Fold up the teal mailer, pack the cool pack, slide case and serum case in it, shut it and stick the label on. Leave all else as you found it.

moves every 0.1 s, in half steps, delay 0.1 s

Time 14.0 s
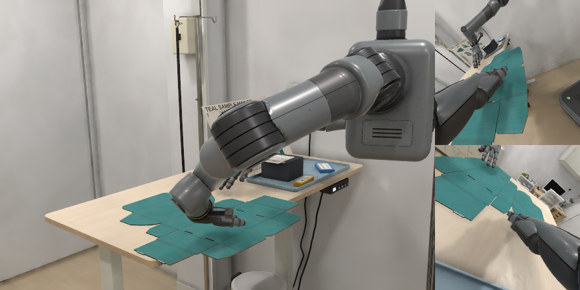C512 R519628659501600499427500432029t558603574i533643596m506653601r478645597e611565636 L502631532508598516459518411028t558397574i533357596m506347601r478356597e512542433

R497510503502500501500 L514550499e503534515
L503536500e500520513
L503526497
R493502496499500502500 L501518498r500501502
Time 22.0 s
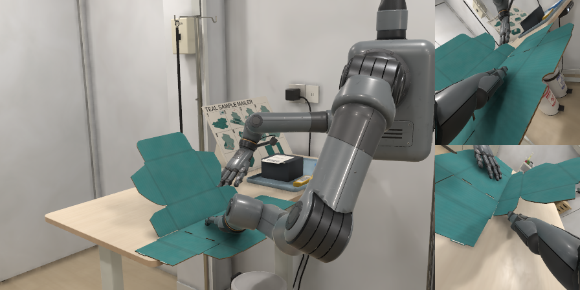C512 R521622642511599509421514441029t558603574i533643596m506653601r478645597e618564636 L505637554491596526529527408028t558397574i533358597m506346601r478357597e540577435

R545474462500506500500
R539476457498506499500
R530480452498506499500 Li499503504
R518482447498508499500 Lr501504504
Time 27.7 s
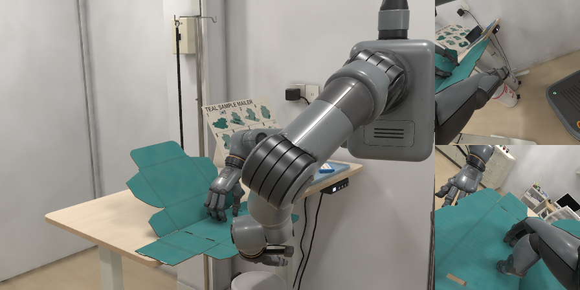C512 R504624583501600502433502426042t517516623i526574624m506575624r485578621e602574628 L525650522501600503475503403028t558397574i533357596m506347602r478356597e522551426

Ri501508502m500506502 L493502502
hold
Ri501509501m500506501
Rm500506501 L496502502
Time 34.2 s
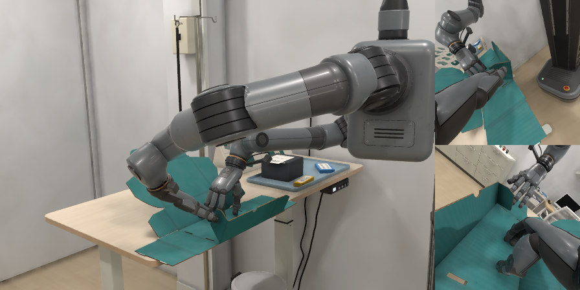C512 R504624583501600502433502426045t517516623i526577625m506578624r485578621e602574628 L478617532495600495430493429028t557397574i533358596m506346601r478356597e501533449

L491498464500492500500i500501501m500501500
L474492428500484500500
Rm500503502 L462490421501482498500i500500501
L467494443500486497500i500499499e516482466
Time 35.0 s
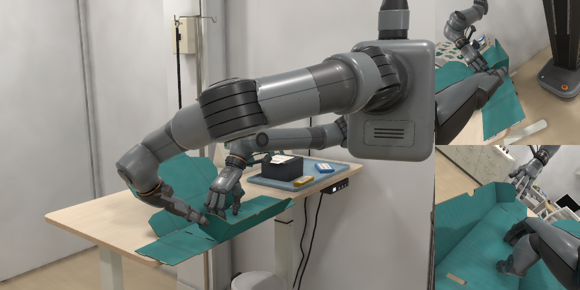C512 R504624583500600502433501426044t517516623i526577625m506577625r485578621e602574628 L472615517496600495439493421028t557397574i533357596m506347601r478356597e505529439

Ri501506500
Rm500504501 L488502495500498500500
L461500469497486500500
L433498449494474500500m500500501
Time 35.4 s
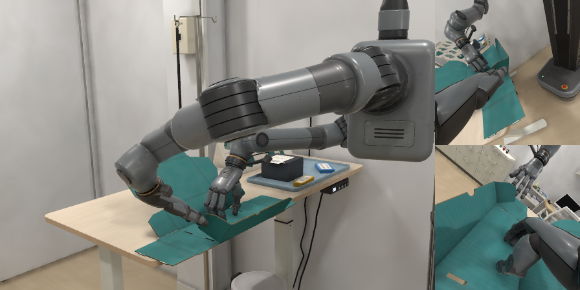C512 R504624583500600502433502426045t517516623i526577624m506578624r485578621e602574628 L467614512496600493445492417028t557397574i533357596m506347601r478356597e506528438

L417500458494466500500
Rm500503502 L413506491493462502500e486502525
Ri501506501 L422514542493462502500e474508552
L435518579493464502500
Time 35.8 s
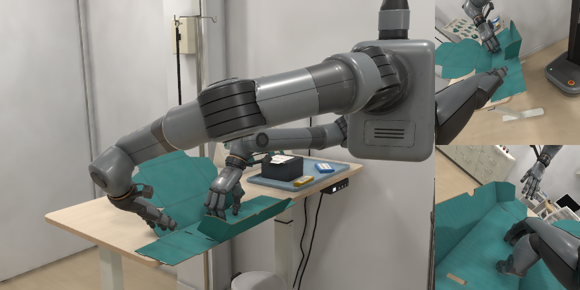C512 R504624583500600502433502426044t517516623i526577624m506577624r485578621e602574628 L451616514498599487471487405028t557397574i533357596m506347602r478356597e503529443

L441520594492468504500
L441520594492470504500
L442520595495468503500
Ri501506501 L452522593495468503500
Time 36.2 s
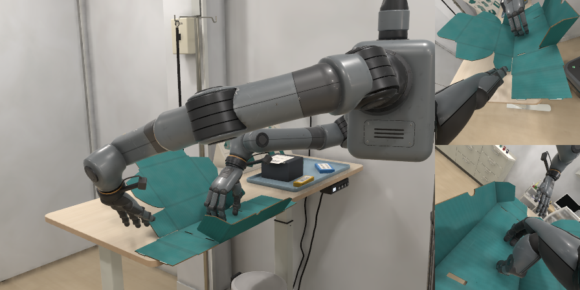C512 R504624583500600502433502426045t517516623i526577624m506577624r485578621e602574628 L440619531500598482491482402028t557397574i533357596m506347602r478356597e498535464

Rm500503502 L487524581495470503500e495504564
L519522558496474505500e496488517
Ri501506501 L532512509497484503500
L536502467499492502500
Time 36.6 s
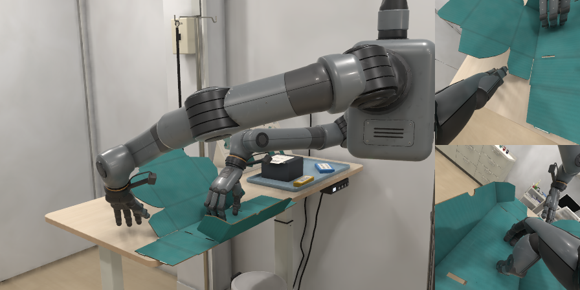C512 R504624583500600502433501426045t517516623i526577625m506578624r485578621e602574628 L444622541502598479511479403028t557397574i533357596m506347602r478356597e497534470

Ri500506501 L536496452500492500500
L538492456501492498500
Rm500503502 L545484475501494498500
L553478490500494497500i500501501
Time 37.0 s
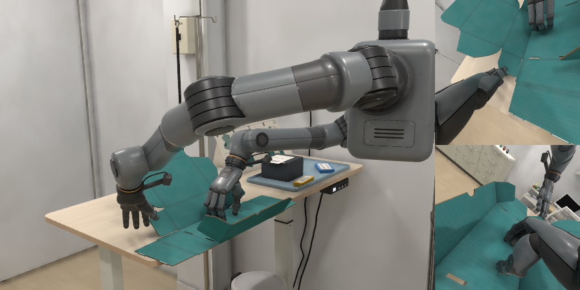C512 R504624583500600502433502426044t517516623i526576625m506577625r485578621e602574628 L451619532503598480517480404028t557397574i533358596m506347602r478356597e499527454

L560476501500496497500e510464464
L559478508498496499500i500500501
Rm500504502 L554482520498494499500
Ri501507501 L551488530498492499500i500499500
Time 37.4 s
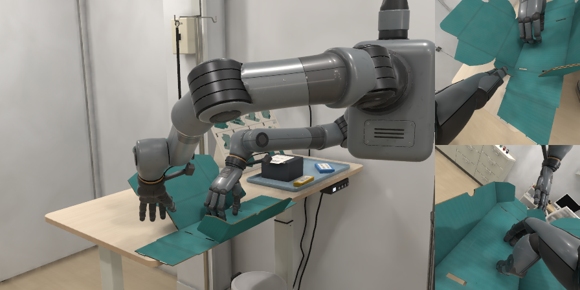C512 R504624583500600502433502426044t517516623i526577625m506577625r485578621e602574628 L465614533504598480522480405028t557397574i533358598m506347602r478356597e500521448

L543494542498490499500
L538500551498488499500i500502501
L539504549501490498500i500503503
L540506539501492498500i500498496
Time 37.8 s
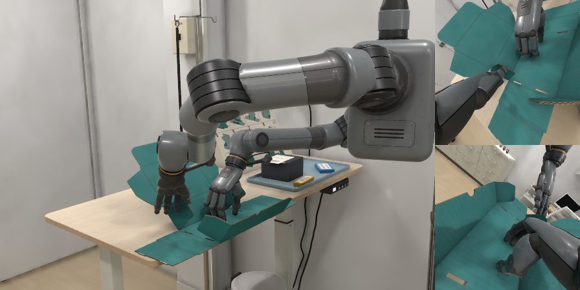C512 R504624583500600502433502426044t517516623i526577625m506577625r485578621e602574628 L475613543506598480530480407026t557397574i533362602m506347602r478356597e499523450

Ri501507501 L530504520i501495493
L507502501500502500500
L468502476498508499500
L438500455498510499500e505474485
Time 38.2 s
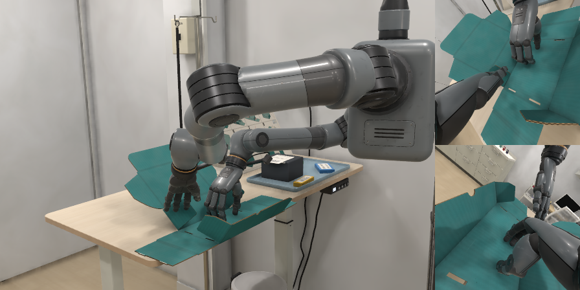C512 R504624583500600502433502426045t517516623i526577625m506578625r485578621e602574628 L477612543506598480530479407027t557397574i533359599m506347602r478356597e500523450

L430494443500510500500i500497495
Rm500503501 L440492444500510500500i500500499
L463496466
Rm500503501 Li500501500
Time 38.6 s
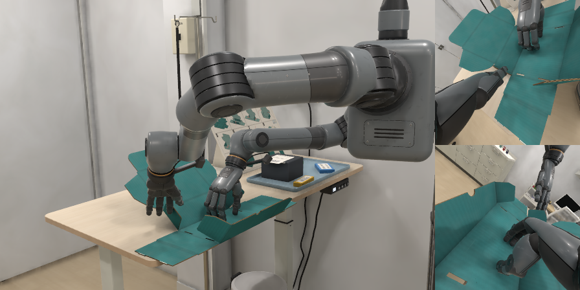C512 R504624583500600502433502426045t517516623i526577625m506577625r485578621e602574628 L466611532504598480524480405026t557397574i533361601m506347602r478356597e501519446

Li500496495
L496504502
Ri501507500
Rm500502501
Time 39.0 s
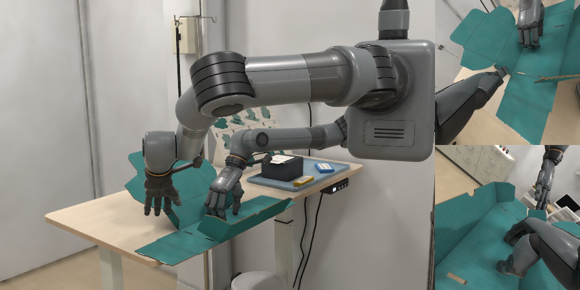C512 R504624583500600502433502426045t517516623i526577625m506578625r485578621e602574628 L466611532504598480524479405026t557397574i533360600m506347602r478356597e501519446

hold
L496504502i500501500
hold
L496504502i500497496
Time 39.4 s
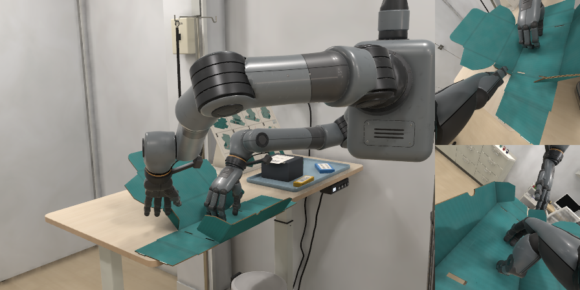C512 R504624583500600502433502426045t517516623i526577624m506577624r485578621e602574628 L466611532504598480524479405025t557397574i533362603m506347602r478356597e501519446

hold
hold
L508516478507502501500
L530534444519504503500
L545544420527504505500
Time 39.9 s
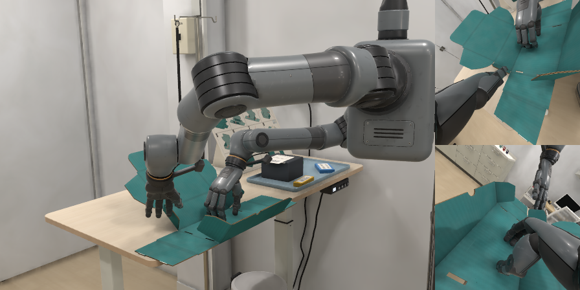C512 R504624583500600502433501425045t517516623i526577624m506578624r485578621e602574628 L469614527503599486522486404026t557397574i533360600m506347602r478356597e505520439

Ri501507501 L548546415530504505500
L541540430523502504500
L525530455516502503500
L515522470512502502500
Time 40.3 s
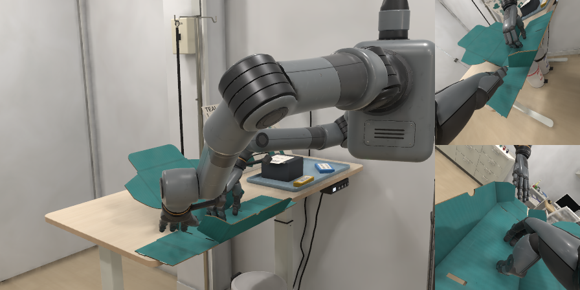C512 R504624583500600502433502426045t517516623i526577624m506577624r485578621e602574628 L479622511499600506520506402026t557397574i533360600m506347602r478356597e515520424

L513520472510500501500
Rm500501502 L515520470508500499500
L513520469508502499500
Re497504495 L513520469509502502500e518506481
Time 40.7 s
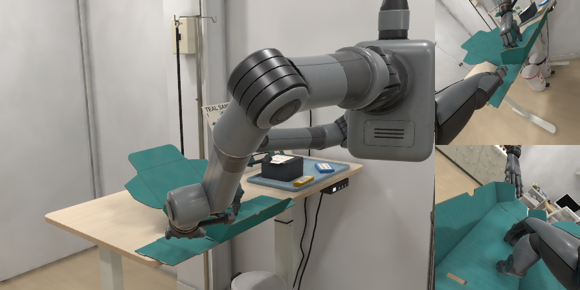C512 R504624583500600502433502426044t517516623i526577625m506577625r485578621e602574628 L482626505497599513520513403026t557397574i533360600m506347602r478356597e518518422

L516522469512502502500e542536463
Re497508497 L519522466511504499500e549546461
Ri501507501 L520518467513504500500
L519524466513502500500
